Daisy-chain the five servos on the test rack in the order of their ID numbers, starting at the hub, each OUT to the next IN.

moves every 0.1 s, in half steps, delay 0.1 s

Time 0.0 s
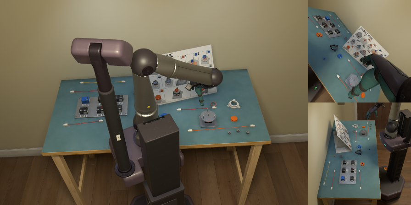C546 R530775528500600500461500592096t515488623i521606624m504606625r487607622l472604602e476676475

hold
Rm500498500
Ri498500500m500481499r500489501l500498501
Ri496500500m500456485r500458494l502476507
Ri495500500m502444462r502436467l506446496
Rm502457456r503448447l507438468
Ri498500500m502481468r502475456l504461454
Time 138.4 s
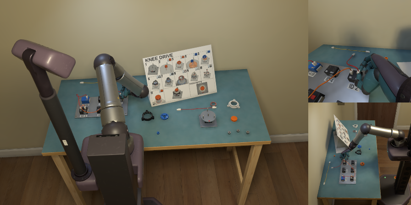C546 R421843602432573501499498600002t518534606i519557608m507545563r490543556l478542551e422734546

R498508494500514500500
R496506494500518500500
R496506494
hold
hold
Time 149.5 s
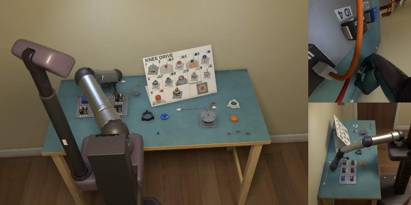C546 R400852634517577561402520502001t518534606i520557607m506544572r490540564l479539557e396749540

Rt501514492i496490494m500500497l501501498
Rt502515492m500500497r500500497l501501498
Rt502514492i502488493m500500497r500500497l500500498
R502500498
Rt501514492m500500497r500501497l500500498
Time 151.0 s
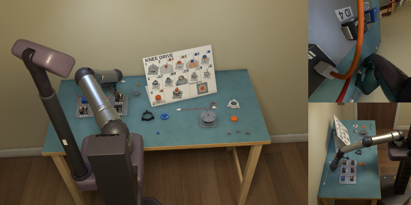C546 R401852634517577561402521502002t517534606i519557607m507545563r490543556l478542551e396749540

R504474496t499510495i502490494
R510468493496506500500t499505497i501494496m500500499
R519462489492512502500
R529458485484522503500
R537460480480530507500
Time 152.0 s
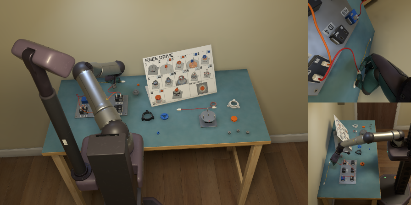C546 R411841628526588540404517524002t516534606i518557607m507545562r490543556l478542551e397738538

R552474471475538515500
R550474468475536517500
R550476466477536517500
R548478464477536519500
R548482460477536519500
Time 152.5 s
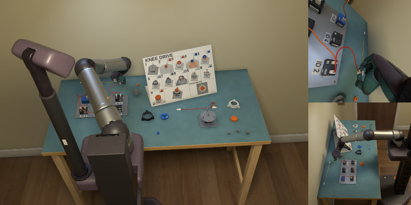C546 R421835620523596514413513548002t516534606i518557607m507545562r490543556l478542551e400733538

R546486458477538521500e520488505
R542488456479536521500
R538490452481536523500
R531492445481536523500
R521494441483536525500
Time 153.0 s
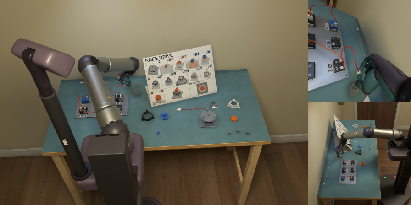C546 R430833611509600495427510568002t516534606i518557607m507545562r490543556l478542551e405730538

R511496438483536525500
R501498438485536527500
R493498440487536527500
R487500439489536527500
R483500441489536529500
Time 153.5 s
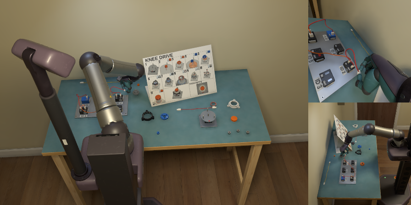C546 R430832598487598484446506584002t516534606i518557607m507545562r490543556l478542551e408724537

R479502441491536530500
R477504443490536532500
R477508443493534530500
R477512445494534532500e512496501
R479518449496534532500
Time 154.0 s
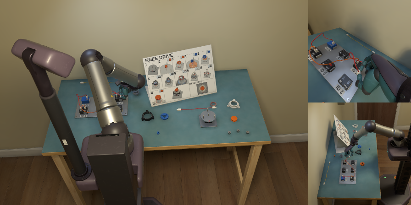C546 R424833586462591485469503595002t516534606i518557607m507545562r490543556l478542551e411719535

R480526453498534532500
R488530465500534530500
R495530478501532528500
R499526488501526524500
R502518494503520518500
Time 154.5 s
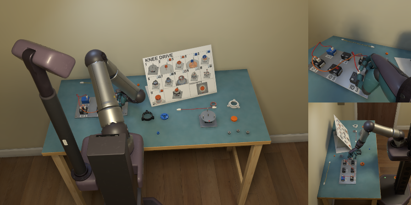C546 R419838579441580496492499600002t516534606i518557607m507545562r490543556l478542551e415722538

R502512496501512512500
hold
R500502498
hold
hold
R494500498500506504500
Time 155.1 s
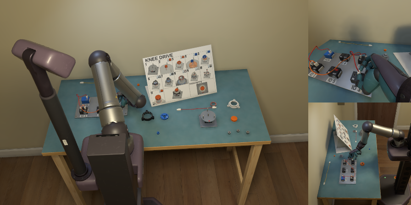C546 R419840579435576501500498600002t516534606i518557607m507545562r490543556l478542551e418725541

R488500497500512508500
R482502497499516512500
R480502497497518512500
R482504497497516512500
R486504497498512508500
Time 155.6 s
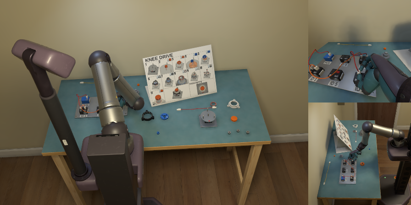C546 R416840579431572506507499600002t516534606i518557607m507545562r490543556l478542551e418726541

R492504498500508506500
R496504498
R498504498
R500504498
R500504498
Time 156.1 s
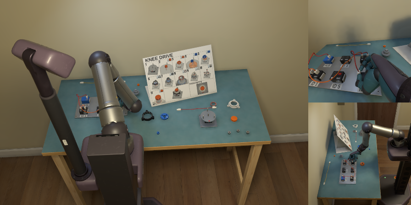C546 R414841579429570509513500599002t516534606i518557607m507545562r490543556l478542551e418727541

R500504498
R500504498
hold
hold
Rt501506497i502491495m500500501
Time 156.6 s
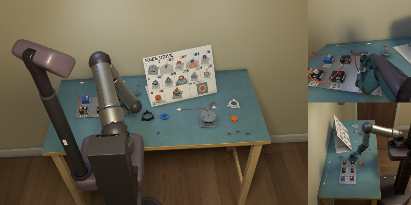C546 R414842579429570510513500599002t516534606i518557607m507545562r490543556l478542551e418727542

Rt500507497i502490494
Rt500509496i502488493
R500502496500498500500t501514493i503484490
R500502496500494500500i502485490e496510504
R500504498500484500500t501510494i497492495m500500499
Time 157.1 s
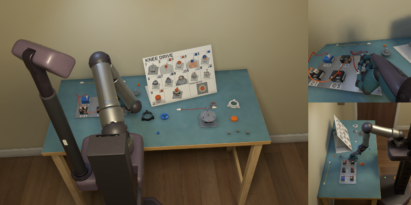C546 R414842579429570509513500599001t515534607i522556607m507545563r490543556l478542551e418728542

R500506498500472500500i500490494
R502506498500474500500t502512493i502487491
R502506498500492500500t501514493i503484489
R500506496500514500500t501515492i503483488
R498506496500530500500t501517491i502482488
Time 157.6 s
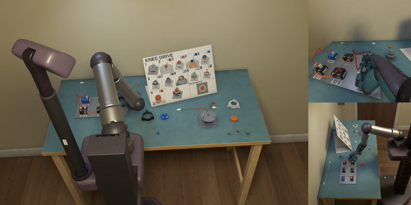C546 R414843579428570501501500600002t516534606i520557607m507545562r490543556l478542551e419729543

R498506496500522500500
R498506496498496500500i503482487
R498506498500470500500e508518508
R500506500500458500500
hold
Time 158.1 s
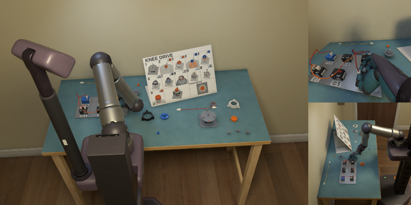C546 R414843579428570502503500600002t515534606i519557607m507545562r490543556l478542551e419729543

R500506496498498500500
R498506494498516500500
R498506494
R498506496500508500500
hold
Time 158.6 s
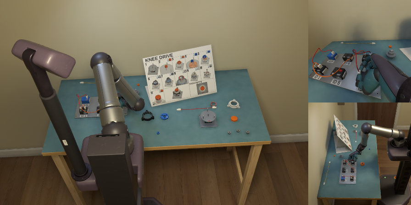C546 R414843579428570501501500600002t515534606i519557607m507545562r490543556l478542551e419730543

hold
hold
R500506496500502500500
R500506494500506500500
R500506494500520500500
R500506494498528500500
